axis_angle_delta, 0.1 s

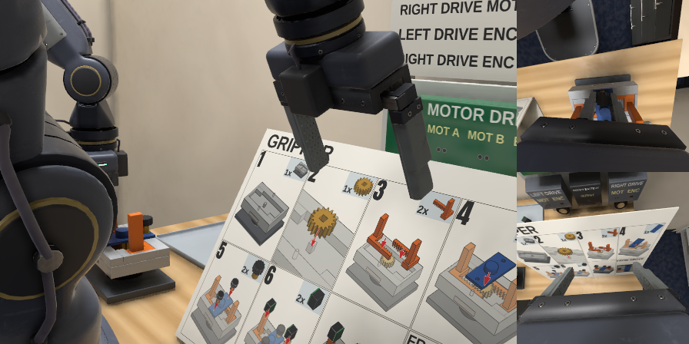R 352 -240 272, 42 0 -91, -1 -100 0, 110. L 303 241 101, 0 0 -100, 26 97 0, 25. Base. Camera -29 -571 379, 61 76 -22, 79 -62 1

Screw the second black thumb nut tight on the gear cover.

right position: 0.0 0.0 0.0
left position: 0.0 0.0 0.0; gripper: 3.9
base: 0.0 0.0 0.0
